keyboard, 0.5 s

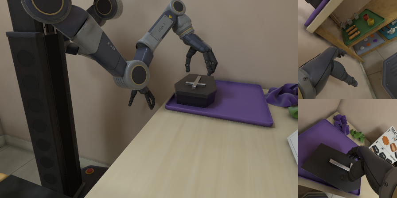R 196 198 787, -2 100 -4, 91 0 -42, 68, tips 15 5 124, 22 88 125, 3 88 125, -12 90 122, -28 92 108. L -35 440 989, 0 100 0, -96 0 27, 96, tips 15 12 123, 21 -106 124, 4 -106 125, -13 -107 122, -28 -104 102. Base. Camera 1102, 1 38 93, 100 -2 0

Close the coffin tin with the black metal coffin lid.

R> a3 r4 s6 l1 z3 thumb 0 -2 0 index -1 4 0 middle 1 4 0 ring 0 2 0 little 0 3 -1
